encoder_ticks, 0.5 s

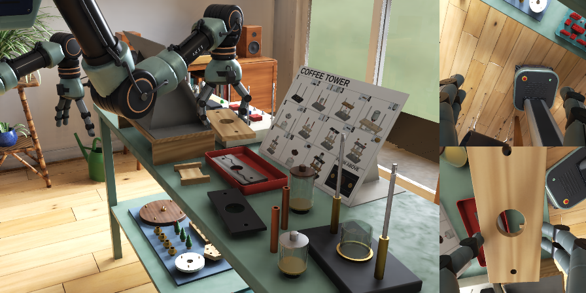R joints 22 -4 94 -4 -115 -146, 517 -218 198, 0 0 -100, -83 56 0, 73, tips 0 -47 145, 12 44 147, -12 44 146. L joints -4 0 111 0 -106 90, 389 238 114, 0 0 -100, 0 -100 0, 126, tips 0 75 145, 12 -74 147, -12 -74 147. Torso joints 861. Base. Camera -304 -888 525, 72 60 -36, 64 -77 0
2296,2006,3115,2005,736,383,73,0,-47,145,12,44,147,-12,44,146,2000,2051,3307,2050,837,3073,126,0,75,145,12,-74,147,-12,-74,147,861,0,0,2048

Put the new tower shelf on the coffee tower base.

2306,2080,3096,2080,744,387,58,0,-5,135,12,10,140,-12,10,139,2000,2052,3307,2051,837,3073,126,0,75,145,12,-74,147,-12,-74,147,861,0,0,2048
